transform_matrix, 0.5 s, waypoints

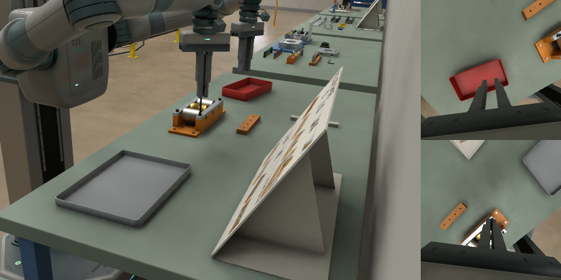R 556 -62 126, 0 0 -100, -78 -62 0, 4. L 543 361 107, -1 0 -100, -41 -91 1, 22. Base. Camera 986 -1111 467, -33 86 -39, 93 38 5
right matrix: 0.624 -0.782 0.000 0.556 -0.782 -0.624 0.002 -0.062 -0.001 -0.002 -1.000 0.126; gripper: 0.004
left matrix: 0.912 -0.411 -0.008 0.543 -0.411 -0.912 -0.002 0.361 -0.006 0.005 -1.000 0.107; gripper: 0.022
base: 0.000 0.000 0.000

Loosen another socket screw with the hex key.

right matrix: 0.808 -0.589 0.000 0.559 -0.589 -0.808 0.001 -0.060 0.000 0.000 -1.000 0.120; gripper: 0.000
left matrix: 0.912 -0.411 -0.008 0.543 -0.411 -0.912 -0.003 0.361 -0.006 0.005 -1.000 0.107
